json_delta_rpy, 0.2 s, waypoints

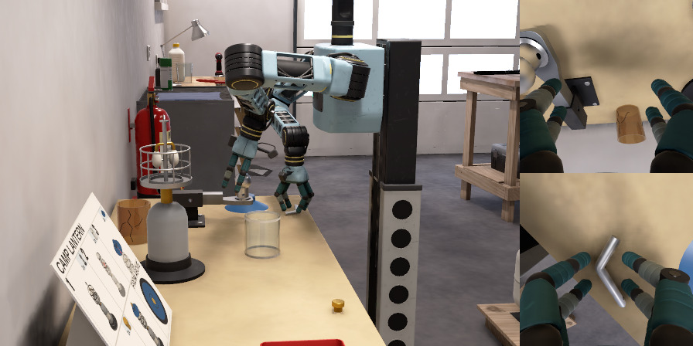R 169 -143 24, 0 0 -100, 86 -52 0, 34, tips 19 -25 131, 19 25 131, -19 26 131, -19 -26 131. L 358 42 151, 34 -3 -94, 10 99 0, 99, tips 19 58 131, 19 -57 131, -19 -57 132, -19 57 131. Base. Camera 369 1998 614, -4 -97 -22, -100 4 0

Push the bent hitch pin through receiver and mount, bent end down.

{"right": {"position": {"x": 0.0, "y": 0.2, "z": -2.2}, "grip": 0.23, "thumb": {"thumb_x": 0.0, "thumb_y": 5.1, "thumb_z": -1.5}, "index": {"index_x": 0.0, "index_y": -5.8, "index_z": -2.0}, "middle": {"middle_x": 0.0, "middle_y": -7.2, "middle_z": -2.0}, "ring": {"ring_x": 0.0, "ring_y": 7.1, "ring_z": -2.0}}, "left": {"position": {"x": 0.0, "y": 0.1, "z": 0.0}, "thumb": {"thumb_x": 0.0, "thumb_y": -0.7, "thumb_z": 0.0}, "index": {"index_x": 0.0, "index_y": 0.6, "index_z": 0.0}, "middle": {"middle_x": 0.0, "middle_y": -0.1, "middle_z": 0.0}, "ring": {"ring_x": 0.0, "ring_y": 0.2, "ring_z": 0.0}}, "base": {"forward": 0.1, "left": 0.0, "turn_left": 0.0}}
